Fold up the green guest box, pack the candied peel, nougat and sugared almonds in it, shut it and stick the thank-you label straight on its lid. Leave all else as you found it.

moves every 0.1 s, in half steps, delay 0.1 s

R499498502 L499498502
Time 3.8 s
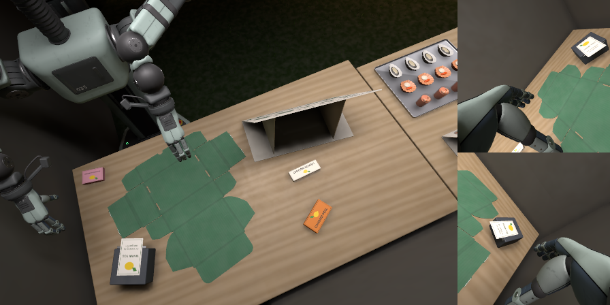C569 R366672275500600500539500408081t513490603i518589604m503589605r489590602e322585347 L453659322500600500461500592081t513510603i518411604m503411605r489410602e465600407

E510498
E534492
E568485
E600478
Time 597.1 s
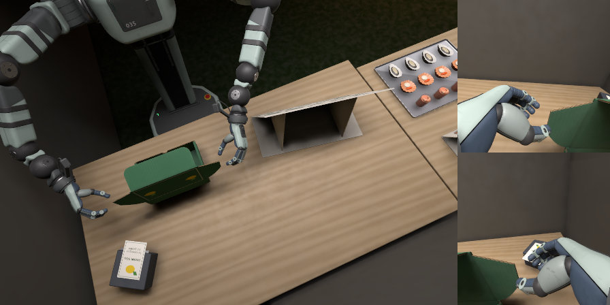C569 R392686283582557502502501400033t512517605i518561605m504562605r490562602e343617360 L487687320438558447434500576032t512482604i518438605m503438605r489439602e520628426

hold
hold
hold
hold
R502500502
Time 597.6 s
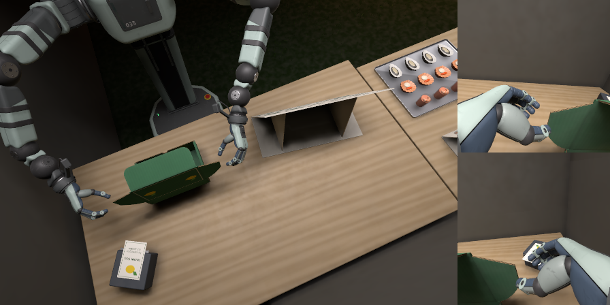C569 R392686283582557502502500400033t512517605i518561605m504562605r490562602e344618360 L487686320438558446434500575032t512482604i518438605m503438605r489439602e520628426

R503498505 L502500502
hold
hold
hold
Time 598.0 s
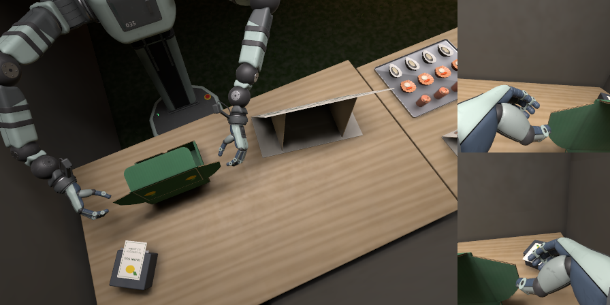C569 R393686283582557502502500400033t512517605i518561605m504562605r490562602e344617360 L487687320438558446434500575032t512482604i518438605m503438605r489439602e520628426

R505498503 L494498501
R513500507 L488498497
R521500509500498500500 L481500494
R526500510 L477500493
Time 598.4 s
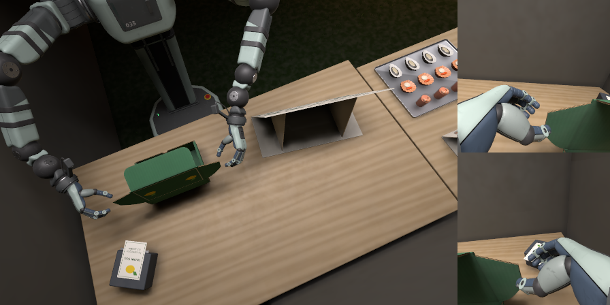C569 R394687284582557502502501400033t512517605i518561605m504562605r490562602e344617360 L485687319439558446434500575032t512482604i518438605m503438605r489439602e519628425

R530500511500498500500 L475500492
R528500511500498500500 L475500492
R523500509500498500500 L481500494500502500500
R517500508 L484500496
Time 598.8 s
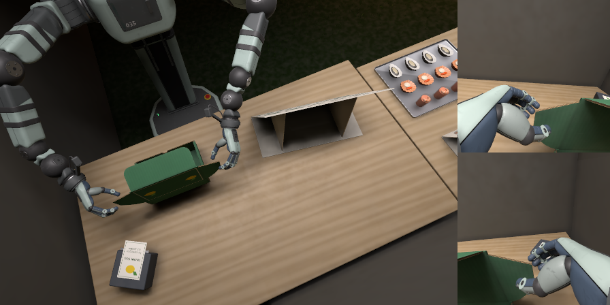C569 R400687285582557503504501400033t512517605i518561605m504562605r490562602e347616359 L480687317438558446434500576032t512482604i518438605m503438605r489439602e517629422

L492500500
R501498504
L500498502
hold
hold
